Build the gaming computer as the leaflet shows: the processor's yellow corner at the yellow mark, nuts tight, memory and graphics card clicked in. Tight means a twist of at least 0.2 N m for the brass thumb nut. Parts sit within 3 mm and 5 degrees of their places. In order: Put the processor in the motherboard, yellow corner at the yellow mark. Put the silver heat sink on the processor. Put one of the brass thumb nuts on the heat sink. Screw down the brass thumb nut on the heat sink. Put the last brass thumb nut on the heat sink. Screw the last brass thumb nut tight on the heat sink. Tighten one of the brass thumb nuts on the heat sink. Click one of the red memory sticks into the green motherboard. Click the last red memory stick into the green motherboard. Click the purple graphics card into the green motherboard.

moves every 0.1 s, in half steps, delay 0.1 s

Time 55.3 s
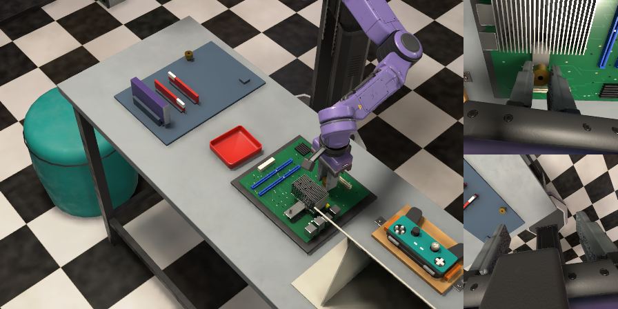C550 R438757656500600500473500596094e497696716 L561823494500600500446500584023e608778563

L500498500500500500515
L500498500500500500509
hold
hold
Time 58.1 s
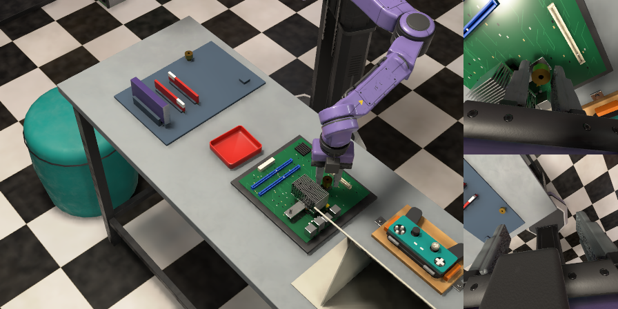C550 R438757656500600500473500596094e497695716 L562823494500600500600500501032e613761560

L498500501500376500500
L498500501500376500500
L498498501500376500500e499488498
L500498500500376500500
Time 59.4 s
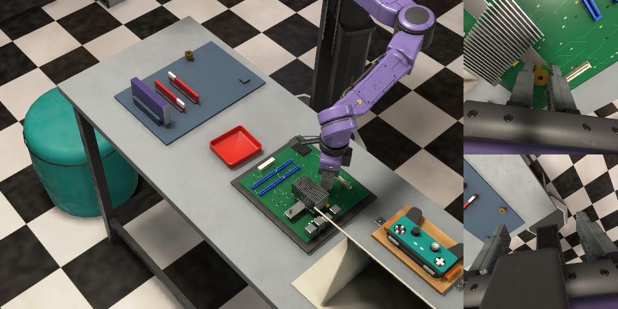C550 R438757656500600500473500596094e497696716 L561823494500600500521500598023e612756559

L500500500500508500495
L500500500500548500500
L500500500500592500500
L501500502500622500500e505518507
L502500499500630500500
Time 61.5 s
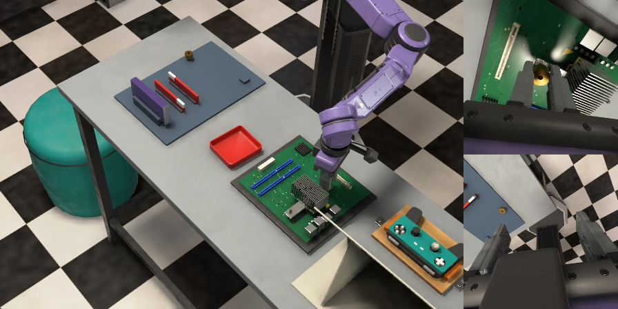C550 R438757656500600500473500596094e497696716 L562823494500600500438500422023e611770561

L498498501498634501500
L498498501498632501500e493522503
L498498501498632501500
L498498501500632500500
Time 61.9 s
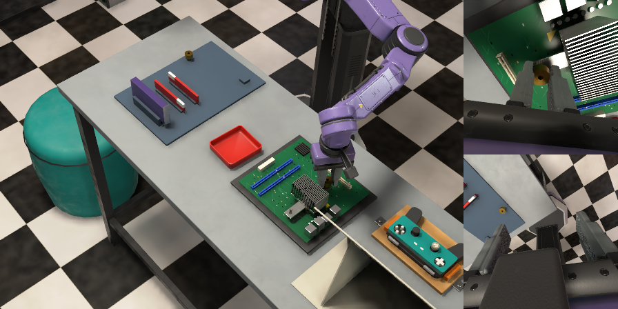C550 R438757656500600500473500596094e497696716 L562823493500600500400500494023e610773562

L498498501500634500500e493518503
L498498501500626500500
L498498501500586500500
L500498500500542500500
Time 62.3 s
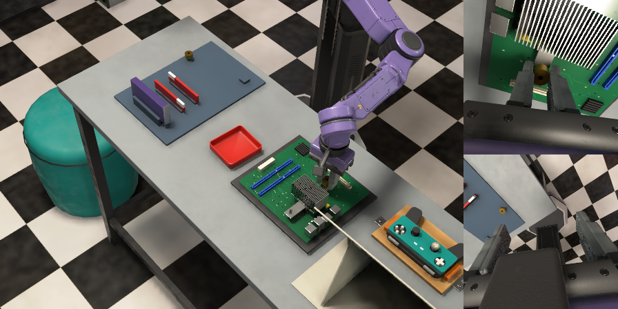C550 R438757656500600500473500596094e497696716 L561823494500600500428500570023e609777562

hold
hold
hold
L500498500500498500515
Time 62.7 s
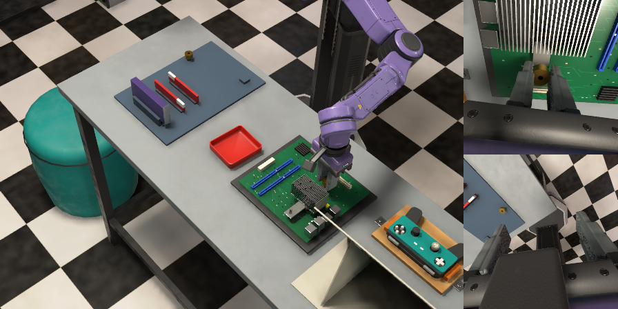C550 R438757656500600500473500596094e497696716 L561823494500600500442500582023e609777562

L500498500500498500509
hold
hold
L501500502500476500500e499506503
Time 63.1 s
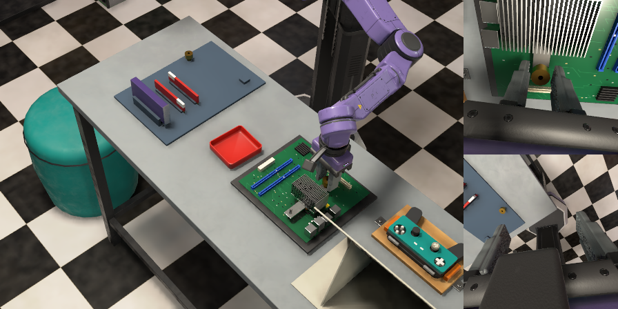C550 R438757656500600500473500596094e497696716 L561823493500600500442500581032e609777562

L501500502500436500500
L500500500500398500500
L502500499500380500500e507482497
L502500499501376502500
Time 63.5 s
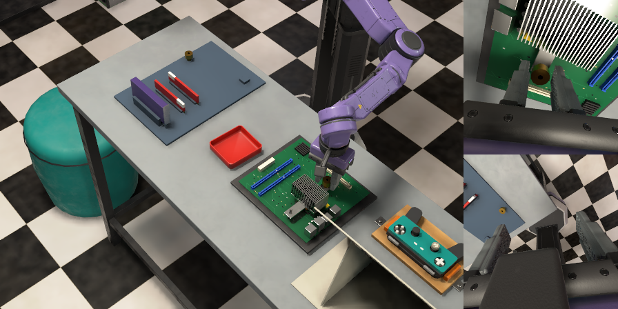C550 R438757656500600500473500596094e497695716 L561823494500600500413500550032e609776562

L500498500501376502500
L500498500500376500500e506484498
L501498502500376500500
L503500501500376500500
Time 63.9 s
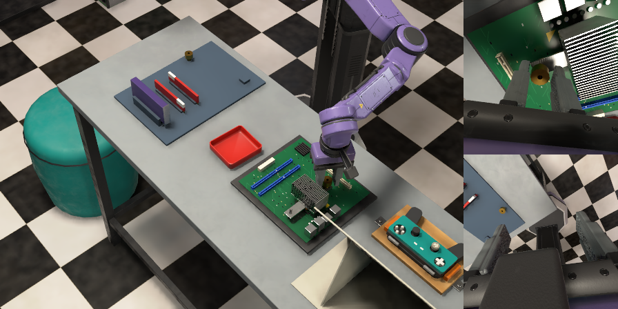C550 R438757656500600500473500596094e497695716 L562823493500600500406500465032e611772562

L501500502500376500500e506482498
L501500502502376499500
L501500502500376500500
L501498502500376500500e506482498
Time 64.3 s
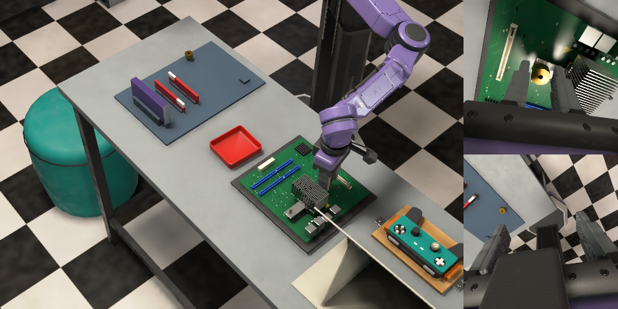C550 R438757656500600500473500596094e497695716 L562823494500600500450500413032e612770561

L498498501500376500500
L498498501501376502500e500488496
L501500502501376502500
L501500502500400500500
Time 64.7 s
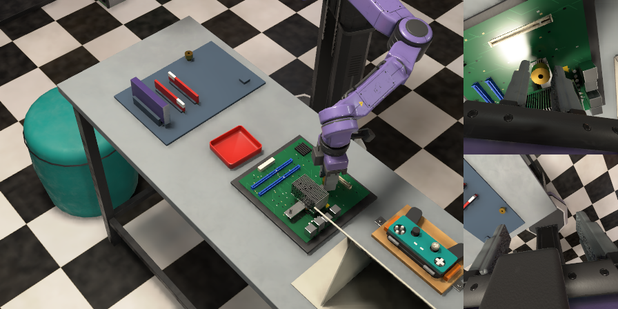C550 R438757656500600500473500596094e497696716 L562823494500600500526500403032e612766561

L501500502502440499500
hold
hold
hold
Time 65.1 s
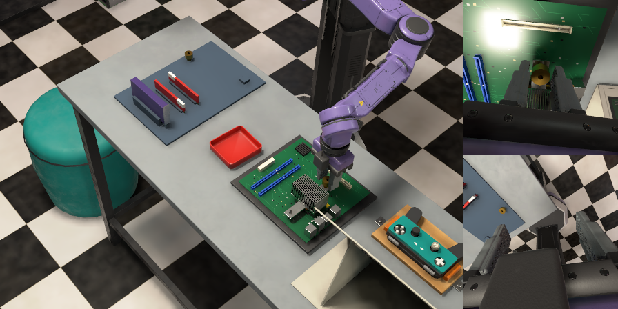C550 R438757656500600500473500596094e497696716 L562823494500600500559500419032e613764561

L500498500500502500487
hold
hold
hold
L500500500498508501500
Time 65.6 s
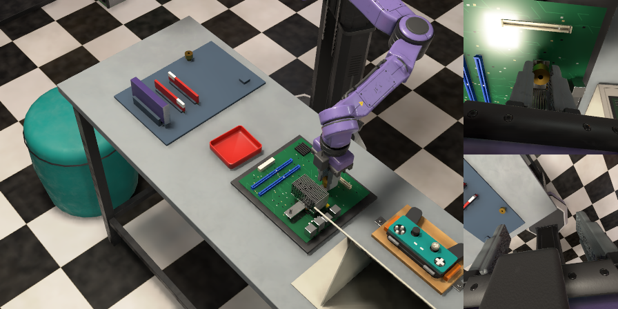C550 R438757656500600500473500596094e497696716 L562823494500600500558500419023e613764561

L500500500498546501495
L500500500500590500500e497518503
L500500500500622500500
L499498498500630500500
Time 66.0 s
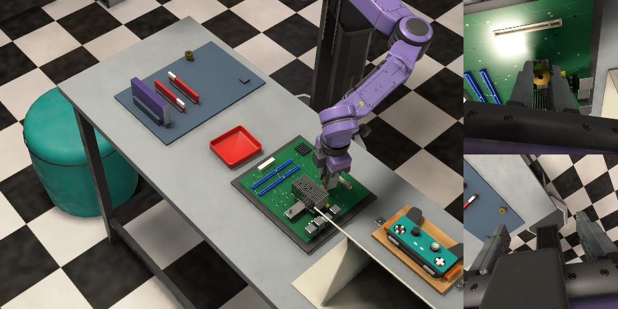C550 R438757656500600500473500596094e497695716 L562823494500600500526500404023e613765561

L499498498500632500500e494520502
L499498498498632501500
L499498498498632501500
L499498498498632501500e494520502
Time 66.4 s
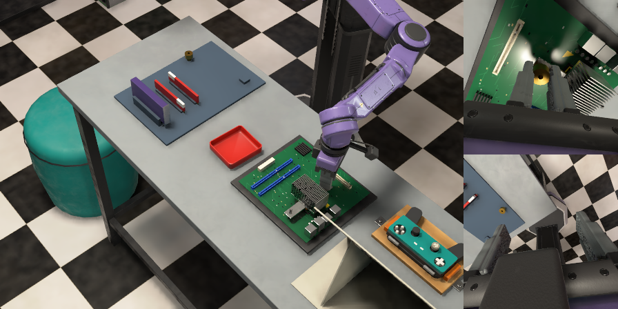C550 R438757656500600500473500596094e497695716 L562823494500600500446500416023e612769561

L499498498498632501500
L497498499498634501500
L498498501498634501500e494518502
L498498501498634501500
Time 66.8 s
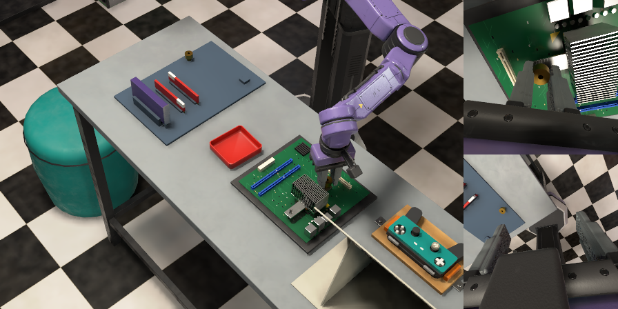C550 R438757656500600500473500596094e497695716 L562823494500600500401500484023e611772562

L498498501498632501500e492528506
L498498501498624501500
L498498501500586500500
L500498500500542500500
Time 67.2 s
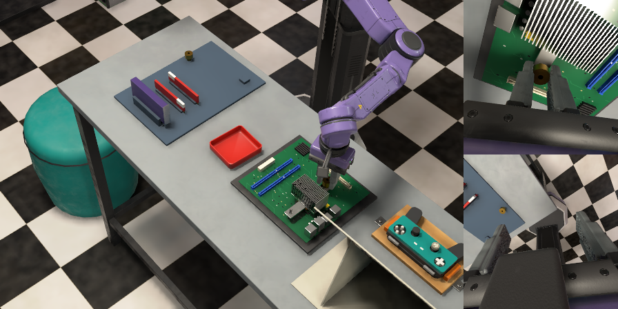C550 R438757656500600500473500596094e497695716 L561823494500600500423500564023e609777562

hold
L500498500
hold
L500498500500500500514
L500498500500500500509
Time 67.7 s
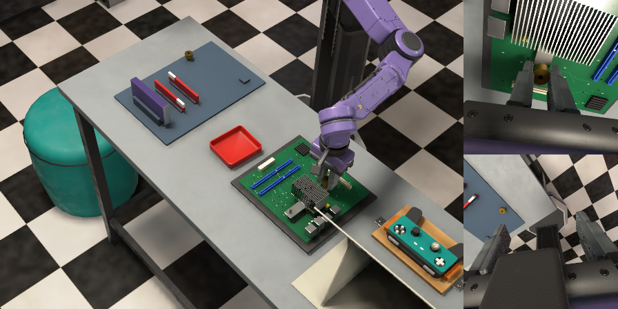C550 R438757656500600500473500596094e497695716 L561823494500600500426500568023e609777562

hold
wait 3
Le502496499
Le509476496
Le515458494
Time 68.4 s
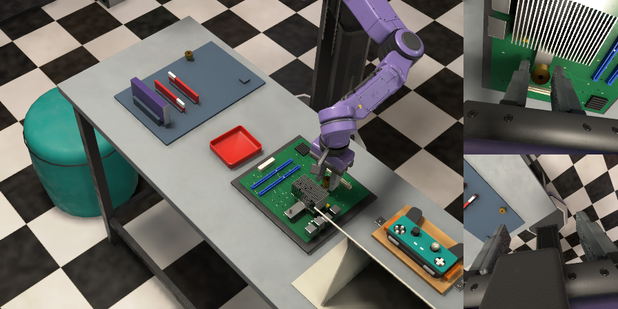C550 R438757656500600500473500596094e497695716 L561823494500600500426500568032e609775562

Le516446491
Le514446492
Le510450493
Le508448494
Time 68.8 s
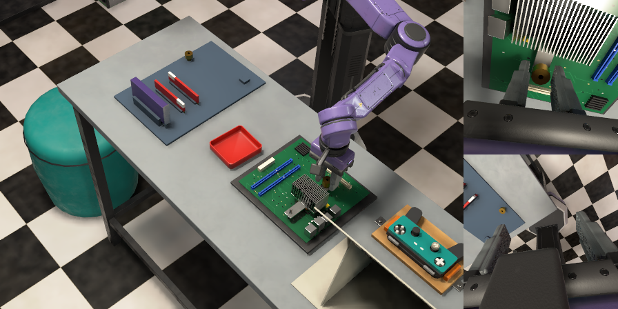C550 R438757656500600500473500596094e497696716 L562823494500600500426500568032e612766561

Le504452494
Le502454495
Le500456496
Le497450493
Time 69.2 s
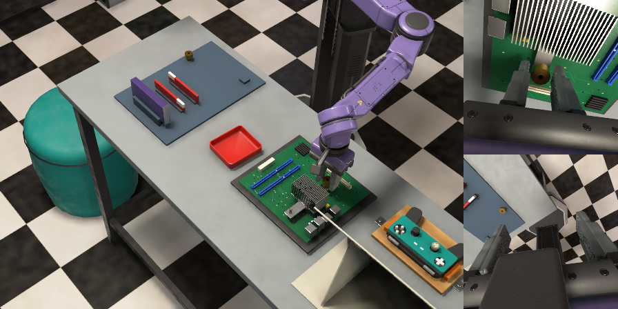C550 R438757656500600500473500596094e497695716 L561823494500600500426500568032e612757559

Le498456494
hold
hold
hold
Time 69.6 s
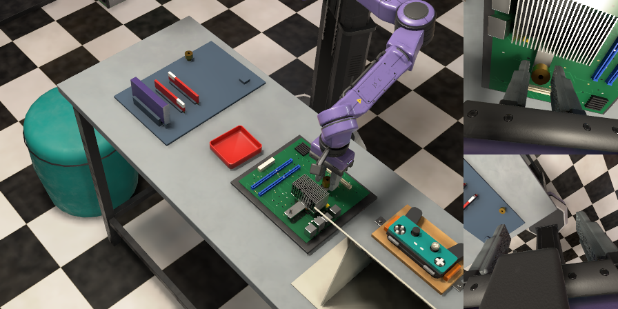C550 R438757656500600500473500596094e497696716 L562823494500600500426500568032e612752559

hold
L500472500
L494446507
L473444538500494500500
L449464574500486500500
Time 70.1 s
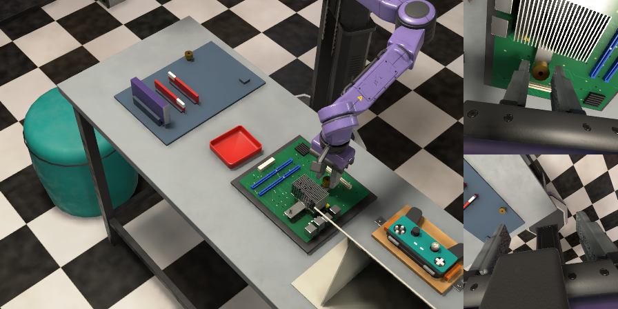C550 R438757656500600500473500596094e497696716 L561819494500600500426500568032e612751559

L431486597500476500500
L425496604500466500500
L425500604503458501500
L424502606503452501500
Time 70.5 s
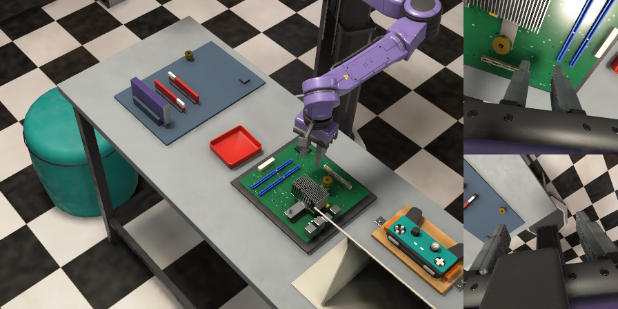C550 R438757656500600500473500596094e497696716 L550814508500600499418501558032e615749561

L424504606503448501500
L424506606502444499500
L424506606502442499500
L423506605503440501504
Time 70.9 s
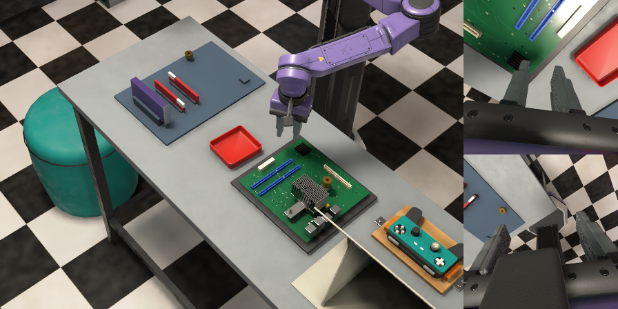C550 R438757656500600500473500596094e497696716 L537815527500600499404500529032e613747560

L423506605501438502500
L425506604501436502500
L425506604500436500500
L425506604502436499500
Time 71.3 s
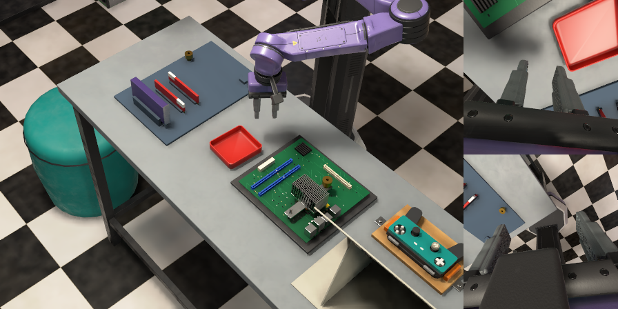C550 R438757656500600500473500596094e497696716 L523816546500600499400500491036e605747555

L425506604503436501500
L425506604503434501500
L425508604501434502500
L425508604500436500500
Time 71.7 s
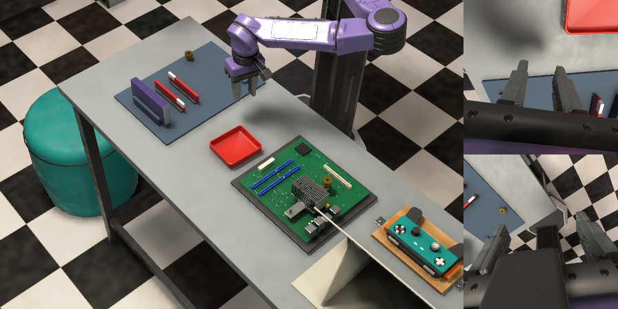C550 R438757656500600500473500596094e497696716 L509817565500600500412500452036e591750549

L425508604500438500500
L425508604503440501500e383536500
L425508604501442502500
L425510604501444502500
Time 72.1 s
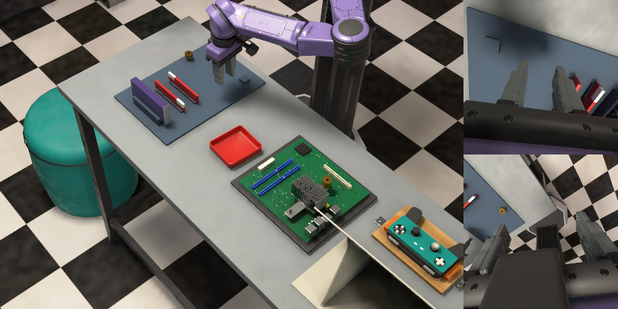C550 R438757656500600500473500596094e497695716 L494819587500600500441500419036e564758547

L425512604501448502500
L424512602501452502500
L426514601501456502500e385518547
L429514598501462502500e396516551
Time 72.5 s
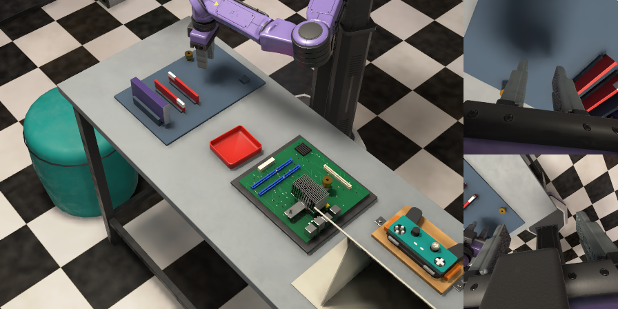C550 R438757656500600500473500596094e497695716 L482821603500600500466500406036e547761551

L441518582501474502500e416518549
L456516560501486502500e442512538
L477512532
hold
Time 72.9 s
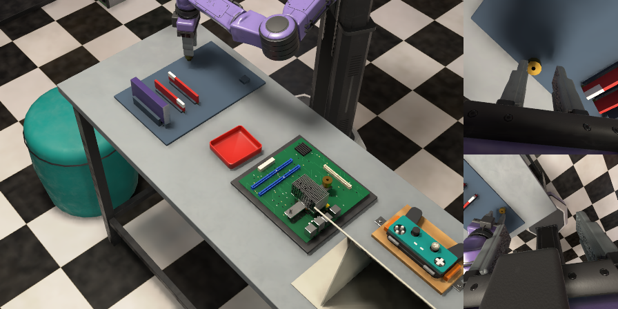C550 R438757656500600500473500596094e497696716 L470824619500600499484499401036e531764560

hold
hold
hold
L498520501
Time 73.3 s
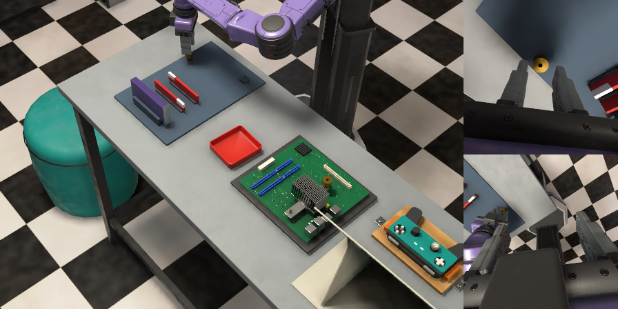C550 R438757656500600500473500596094e497696716 L469825620499600500485500401036e529764562

L499540503501500497500
L501544502
L502532499
L502516499
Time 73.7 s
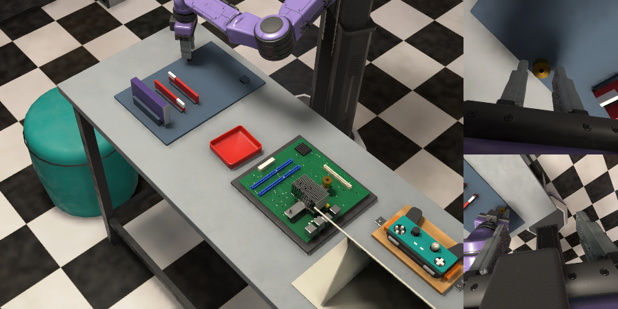C550 R438757656500600500473500596094e497696716 L469830621501600500485500401036e529766562

hold
hold
L500500500500500500487
hold
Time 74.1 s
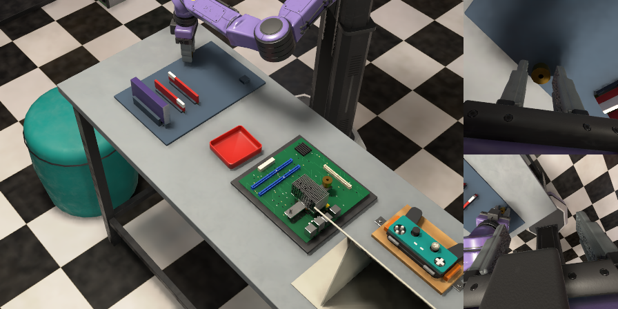C550 R438757656500600500473500596094e497696716 L469832621500600500485500401036e529767562

hold
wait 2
L501498502500500500497
hold
hold
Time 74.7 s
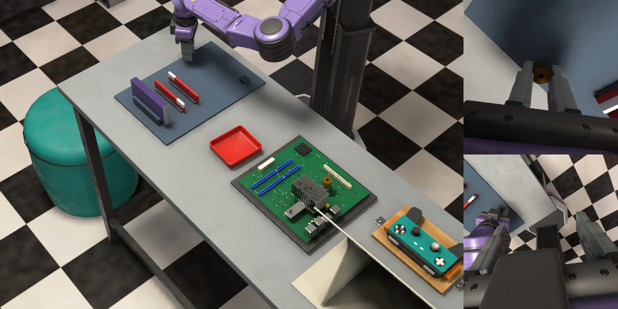C550 R438757656500600500473500596094e497696716 L469832621500600500485500401024e529767562

L500498500500500500492
L500488500e502502499
L500476500
L500458500500500500504
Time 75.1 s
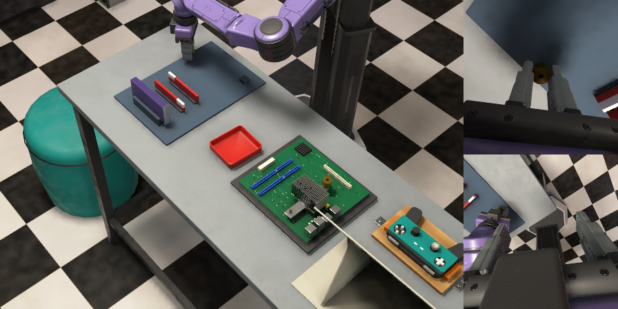C550 R438757656500600500473500596094e497696716 L469830621500600500485500401024e529767562

L500448500
L500458500
L500478500500500500500
hold
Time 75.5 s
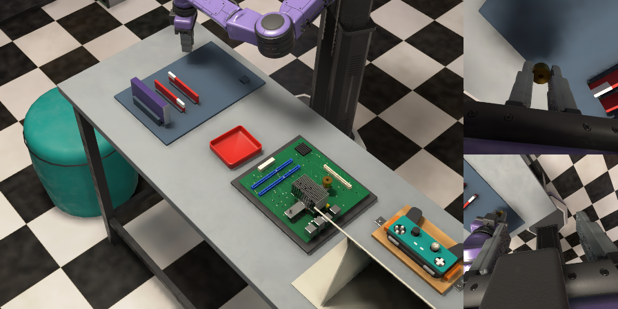C550 R438757656500600500473500596094e497696716 L469823621500600500485500401024e529763562

hold
hold
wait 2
L510488478
L523474453500496500500e540492472
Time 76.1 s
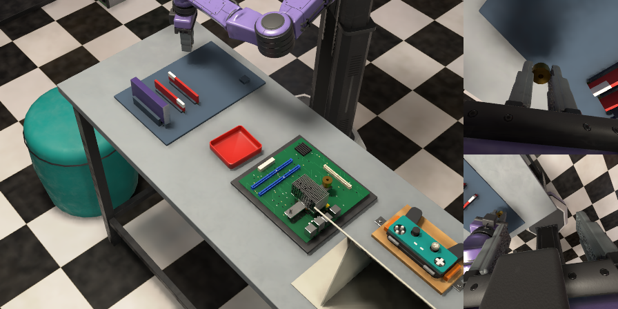C550 R438757656500600500473500596094e497696716 L469823620500600500485500401024e529763561

L538466421500478500500e568484456
L547470402500458500500e587478450
L552474388500442500500e599472451
L555478385499434498500e604474458
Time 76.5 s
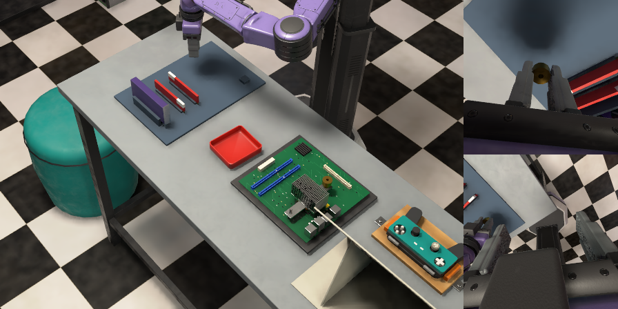C550 R438757656500600500473500596094e497696716 L476818606499600500501500400024e539760555

L555480385499428498500e607476465
L555482385499422498500e603480476
L554484386499418498500
L554486388501416497500
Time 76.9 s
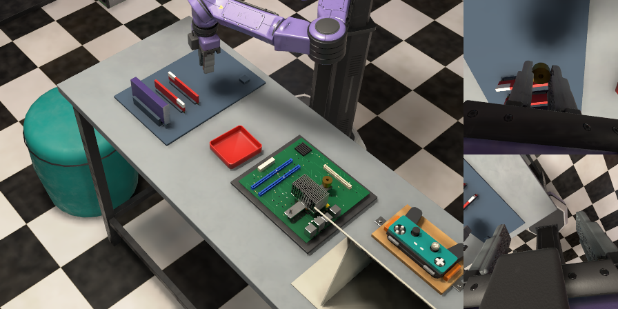C550 R438757656500600500473500596094e497696716 L486814585499600500545500411024e559756548

L551486391500416500500
L550488394500416500500
L549490396499416498500
L547490397499416498500
